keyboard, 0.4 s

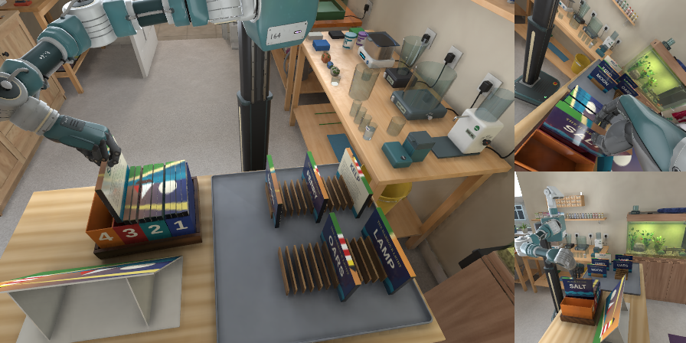R -362 483 448, 3 100 -5, 98 -2 20, 9, tips 15 34 124, 24 58 125, 6 58 126, -10 43 56, -22 42 51. Base. Camera 757, 1 76 65, 100 -1 0

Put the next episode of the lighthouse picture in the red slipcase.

> f32 i2 x9 thumb 0 -1 0 index -1 1 1
